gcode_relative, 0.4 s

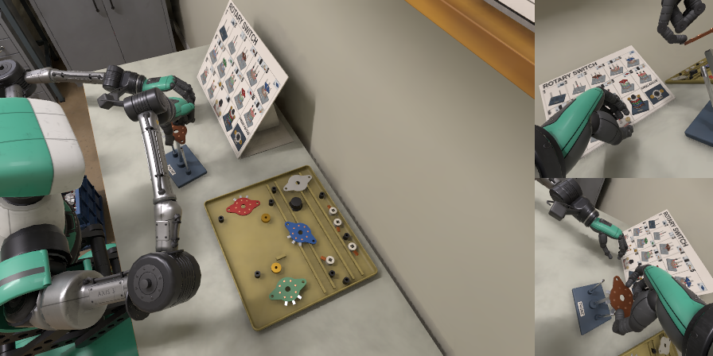R 502 54 163, 2 1 -100, 59 81 2, 31, tips 15 16 110, 16 78 111, 6 45 63, -10 43 56, -22 42 51. L 570 224 78, 50 -43 -75, -75 22 -63, 20, tips 15 -30 124, 21 -64 125, 4 -65 125, -12 -65 122, -27 -67 109. Base. Camera 432 -577 806, 27 51 -82, 89 -45 2

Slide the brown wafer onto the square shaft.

T1 G91 G1 X-1.2 Y5.0 Z-14.6 A0.0 B-0.2 C4.3 S16.2
T2 G91 G1 X0.0 Y0.0 Z0.0 A0.0 B0.0 C0.0 S20.0
